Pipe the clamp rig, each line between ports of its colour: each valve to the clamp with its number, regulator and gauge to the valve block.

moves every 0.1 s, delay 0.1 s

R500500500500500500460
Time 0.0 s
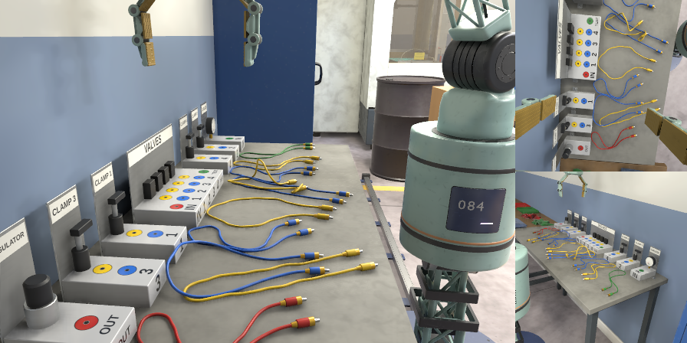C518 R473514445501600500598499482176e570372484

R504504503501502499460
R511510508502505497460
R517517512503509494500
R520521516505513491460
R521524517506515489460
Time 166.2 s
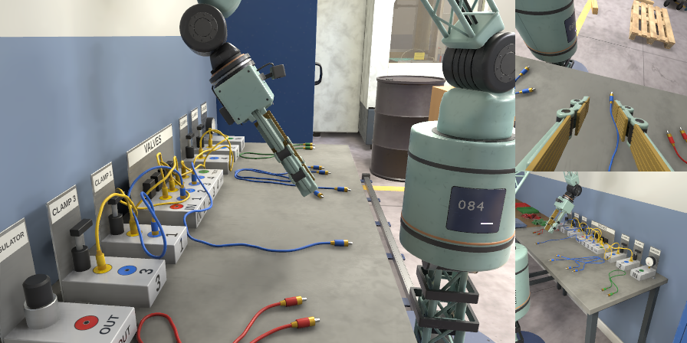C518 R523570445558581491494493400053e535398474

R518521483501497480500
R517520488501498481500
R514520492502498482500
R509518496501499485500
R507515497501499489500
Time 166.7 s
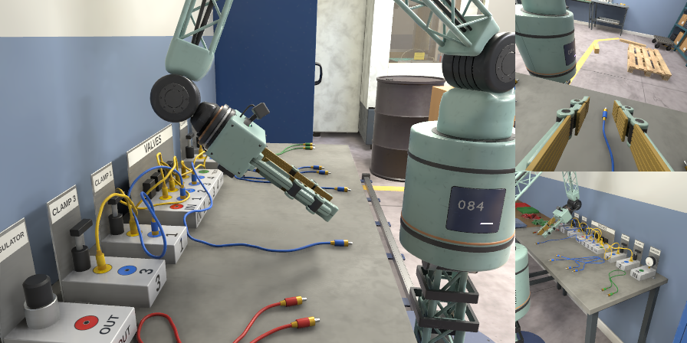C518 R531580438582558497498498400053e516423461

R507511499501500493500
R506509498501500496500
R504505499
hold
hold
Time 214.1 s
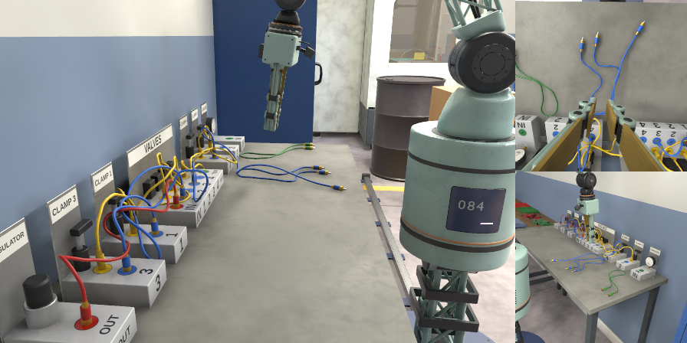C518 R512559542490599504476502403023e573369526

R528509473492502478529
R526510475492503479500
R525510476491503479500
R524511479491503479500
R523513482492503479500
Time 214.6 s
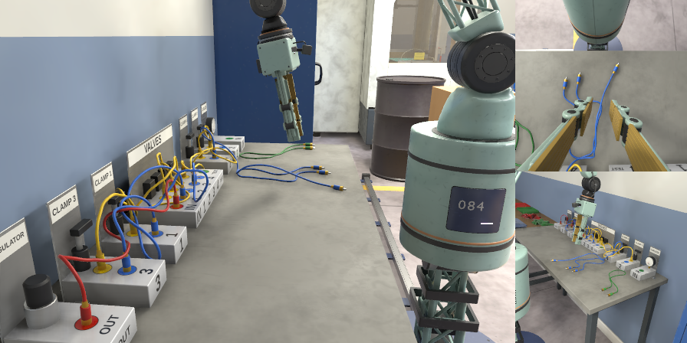C518 R527563529524597493472500404046e560375525

R523515483492504480500
R521517483492505480500
R520517485491505480500
R518518487491505480500
R517519489492505480500
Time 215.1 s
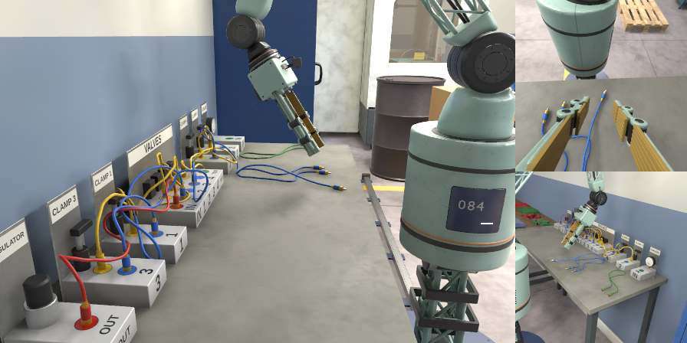C518 R538571520554581479466499406052e537391529

R516520490492506481500
R514519491492506483500
R513517495493505485500
R508515497495505488500
R506512498496504491500
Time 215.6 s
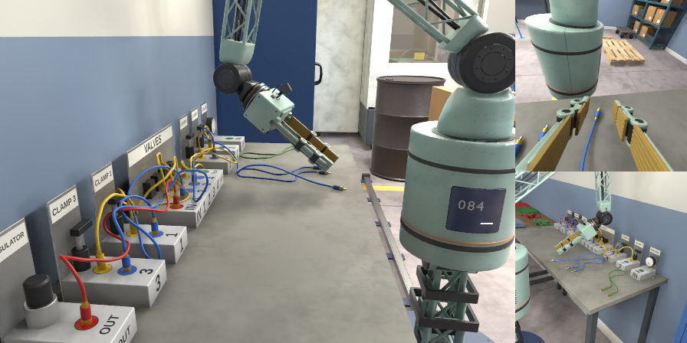C518 R546580515574557465457500410052e514416538

R505510499
R505508499
hold
hold
R500500500500500500500
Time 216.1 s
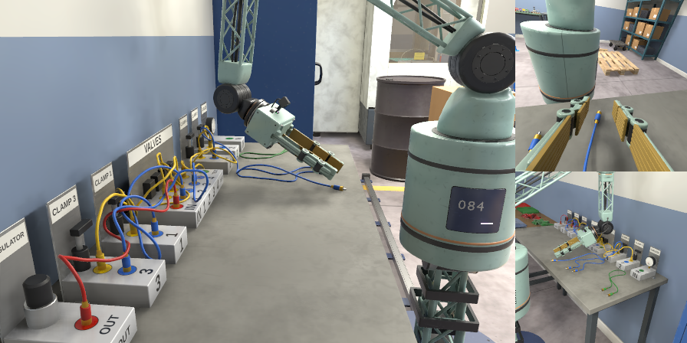C518 R549585514577549460454500411052e508426542

R500500500
hold
R500500500500501500473
R502504501500505500500
R503508502500509500500
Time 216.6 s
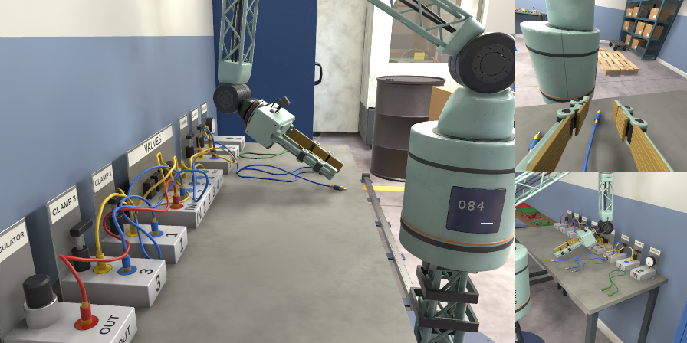C518 R549585514577549460453500411052e508426542

R504512503500511500500
R502515502500511501500
R502516501
R501515501
R500512499
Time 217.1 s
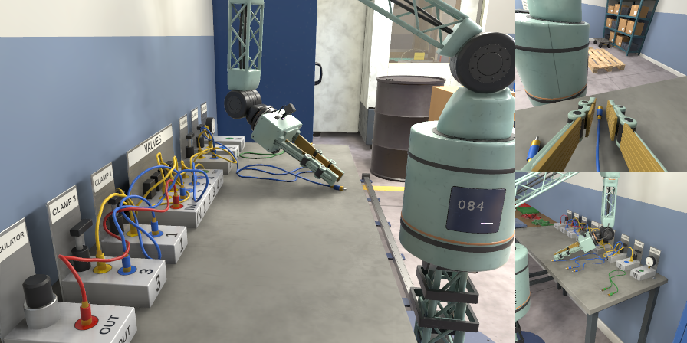C518 R550591515570549448440500420025e507432553

R500507500
R500503499
R500501500
R500501500500500500490
R500501500500500500490
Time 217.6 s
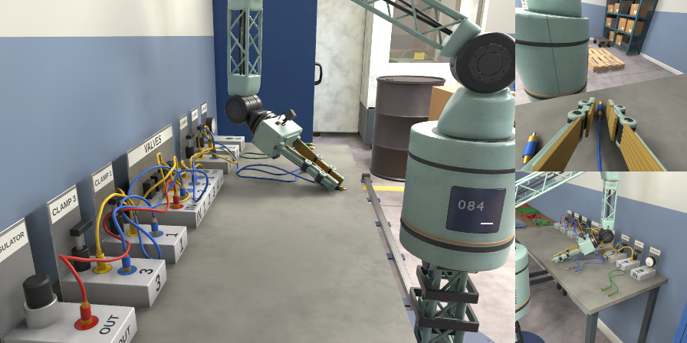C518 R550594515570549448440500420025e506434554

R500501500500500500490
R500501499501500501483
hold
hold
hold
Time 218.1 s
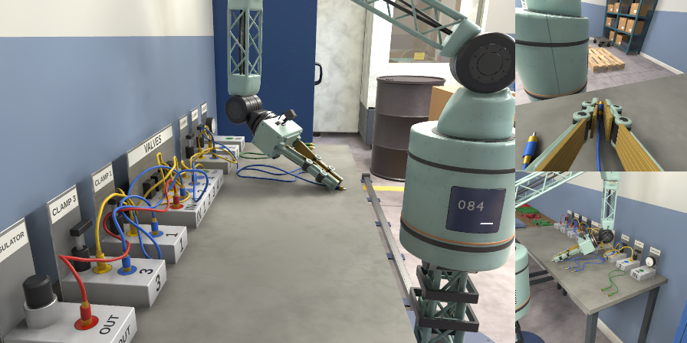C518 R550594515570550448440500420012e506434554

hold
R498490500501500503500
R496479499503499506500
R494472499505497510500
R490472498507495513500
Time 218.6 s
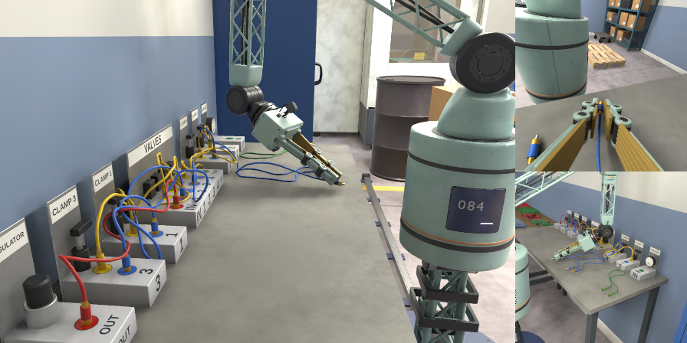C518 R549589515567555450441499419012e509428552

R488473498507495515500
R486474497508495516500
R485477497507495516500
R485478496507495516500
R484481497507495516500
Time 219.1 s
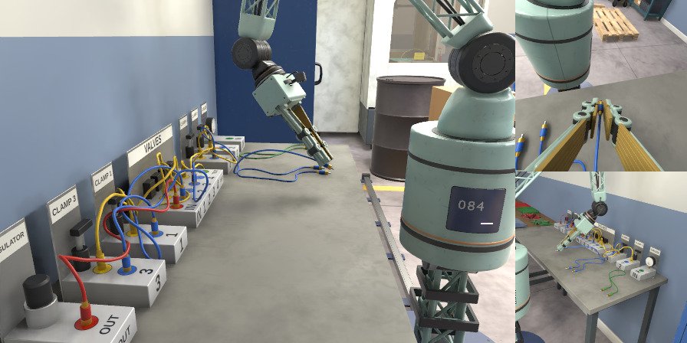C518 R542576514552578465450495414012e530399537

R483482498507495517500
R481484498506495517500
R480484497506495517500
R478486497506496517500
R478488497506496518500
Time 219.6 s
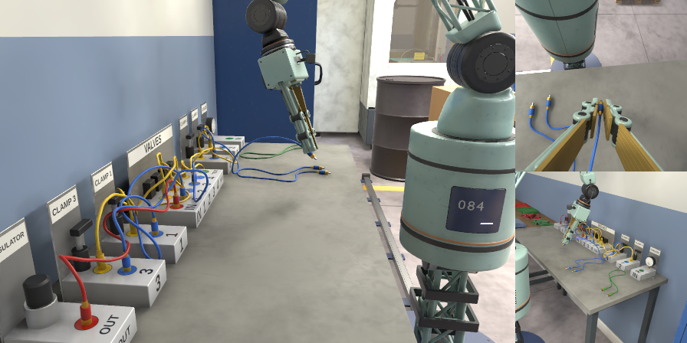C518 R532567512529593479460492409012e552380524

R476489498506495518500
R476489498506495518500
R474490498506496518500
R473491498506496519500
R470493498506496519500
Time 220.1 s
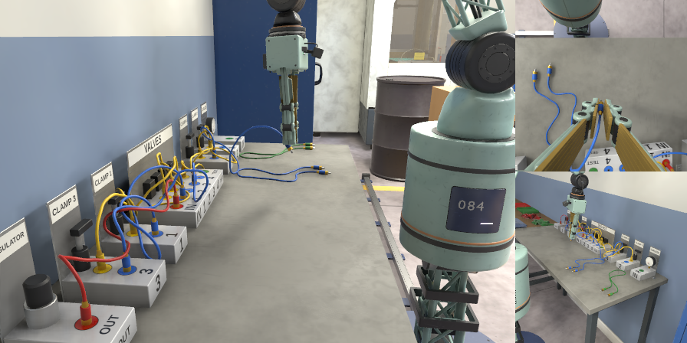C518 R519561511500600490470491405012e569370516

R468496498506496519500
R463501497506495518500
R459506497506495518500
R455513498506496518500
R453521500506496518500
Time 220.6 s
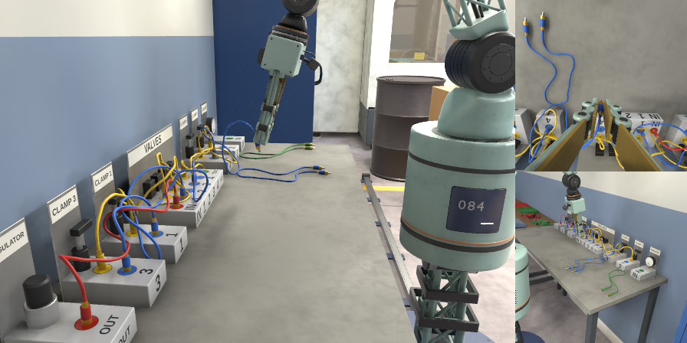C518 R501561510471596499481493402012e570369511

R453526501505496517500
R453528502504497515500
R456525503503498511500
R460522504
R468515505
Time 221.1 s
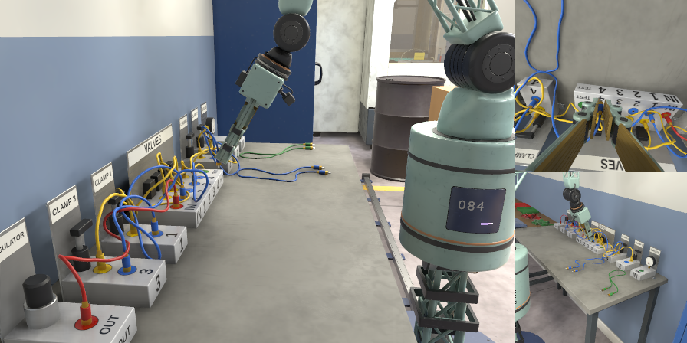C518 R477573511450586504487497401012e546383508

R474510504
R482505503
R488504502
R494501501
R498501501500500501500
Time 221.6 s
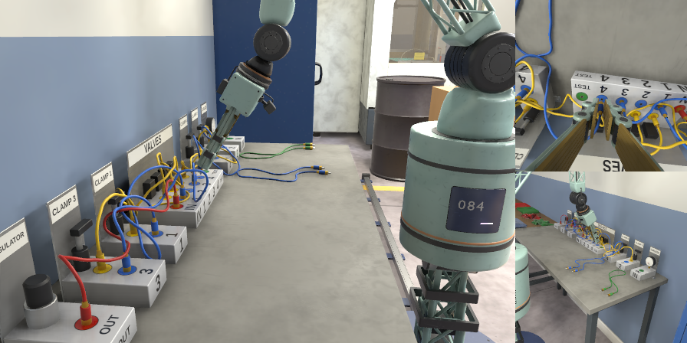C518 R466577512449586504487497401012e538389509

hold
R501500500500500501500
hold
hold
hold
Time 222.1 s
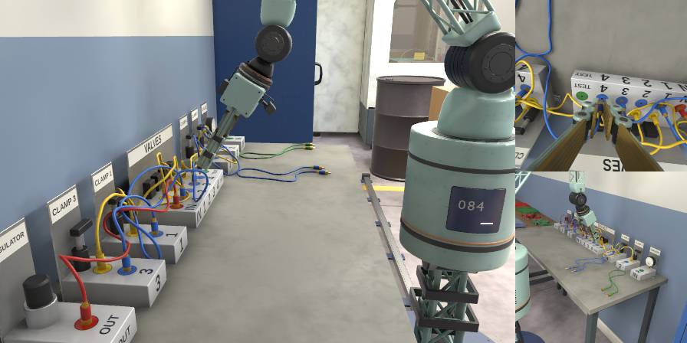C518 R466577513448585504487497401012e537390509

hold
R499502499501500500500
R498504498502500500500
R498506498
R499506499
R500506499
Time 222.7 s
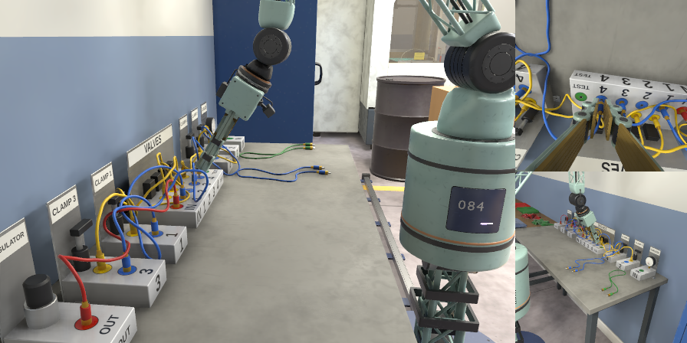C518 R466579512448586506487499401012e536391508

R500506499
R500507500
R500508500
R500509500
R499510499500500499500
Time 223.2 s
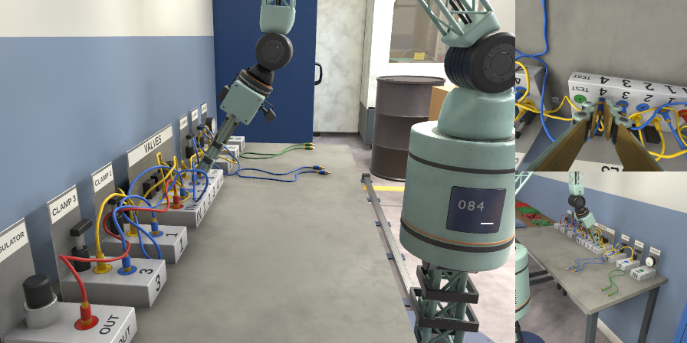C518 R466581512447585506487499401012e533393507

hold
hold
R500505500499500498514
R501503500499500498511
hold
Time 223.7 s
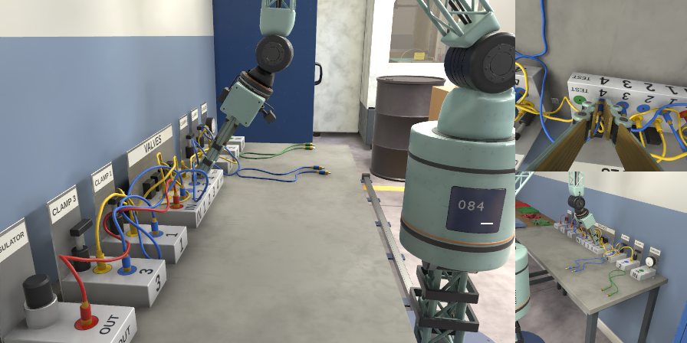C518 R466582512447585506487499401014e532394507

hold
hold
hold
hold
R507489499
R515477498
